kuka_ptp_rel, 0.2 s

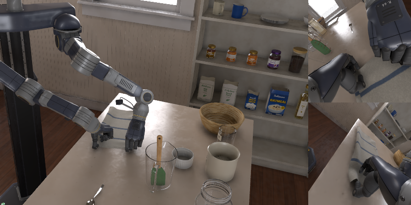R joints -49 62 40 29 5 -86 -100, 435 236 -3, 3 8 -100, -58 81 5, 18, tips 16 18 107, 18 58 107, 6 44 75, -10 40 66, -21 39 60. L joints -1 90 125 73 -70 -75 -117, 509 336 -4, -12 -6 -99, -80 60 6, 9, tips 17 -30 106, 18 -64 108, 6 -44 74, -10 -40 67, -21 -39 60. Torso joints 659. Camera 1602 -217 904, -75 46 -48, 48 87 7

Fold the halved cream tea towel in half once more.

R: PTP_REL {A1 -0.23, A2 0.09, A3 -0.03, A4 0.05, A5 0.01, A6 0.04, A7 0.25}
R: GRIP(11.9)
R: SET_thumb({thumb_x 0.6, thumb_y 5.5, thumb_z -1.0})
R: SET_index({index_x 1.2, index_y -0.8, index_z -1.8})
R: SET_middle({middle_x 0.0, middle_y -0.1, middle_z -1.3})
R: SET_ring({ring_x 0.1, ring_y 0.0, ring_z -1.3})
L: PTP_REL {A1 0.08, A2 -0.11, A3 0.00, A4 0.20, A5 0.12, A6 -0.10, A7 -0.33}
L: GRIP(9.4)
L: SET_thumb({thumb_x 0.0, thumb_y 3.7, thumb_z 0.0})
L: SET_index({index_x 1.2, index_y 1.4, index_z 0.1})
